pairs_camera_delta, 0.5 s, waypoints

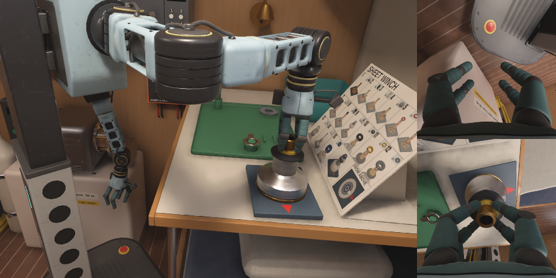R 188 9 713, -5 88 46, -18 45 -87, 17, tips 20 -17 130, 19 17 131, -19 17 131, -19 -18 131. L -403 273 1348, -22 91 36, -46 23 -86, 46, tips 19 31 131, 19 -31 131, -19 -31 131, -19 31 131. Base. Camera 1358, 5 -88 -47

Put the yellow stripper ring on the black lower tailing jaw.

R: position x=+0 y=+0 z=+0 rotation rx=-0.1 ry=+0.0 rz=+0.0 grip=+13 thumb thumb_x=-1 thumb_y=-6 thumb_z=+1 index index_x=+0 index_y=+6 index_z=+0 middle middle_x=+0 middle_y=+5 middle_z=+0 ring ring_x=+0 ring_y=-5 ring_z=+0 | L: position x=+0 y=+0 z=+0 grip=+1 thumb thumb_x=+0 thumb_y=+0 thumb_z=+0 index index_x=+0 index_y=+0 index_z=+1 middle middle_x=+0 middle_y=+0 middle_z=+1 ring ring_x=+0 ring_y=+0 ring_z=+1 | base forward=+0 left=+0 turn_left=+0.0
